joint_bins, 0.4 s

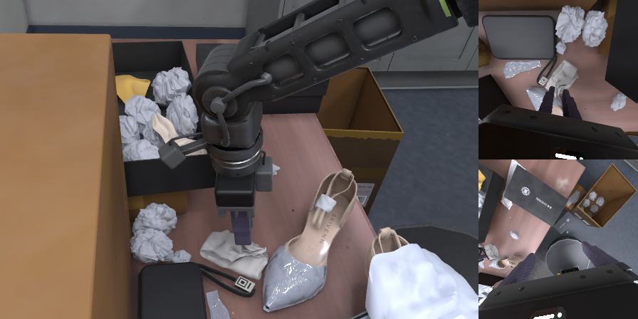R joints -39 27 -5 87 -15 78 39, 462 22 376, 0 0 -100, 0 -100 0, 110. L joints 58 39 23 86 -34 59 10, 416 515 84, -11 -13 -99, 52 -85 5, 20. Torso joints 507. Camera 220 899 600, 37 -65 -66, -82 -57 10

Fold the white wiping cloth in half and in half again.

128 128 128 128 128 128 128 255 116 140 125 99 127 158 128 46 128
